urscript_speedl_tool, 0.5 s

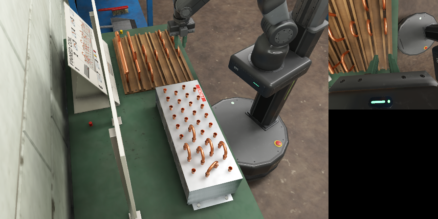R 78 810 1020, 1 100 -1, 97 -1 26, 26. Base. Camera 926, 1 78 62, 100 -1 0

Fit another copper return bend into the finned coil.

speedl(in_tool([0.144, 0.031, 0.084, 0.02, 0.00, 0.00]), a=5)
rq_move(196)
set_base([0.000, 0.000, 0.000])
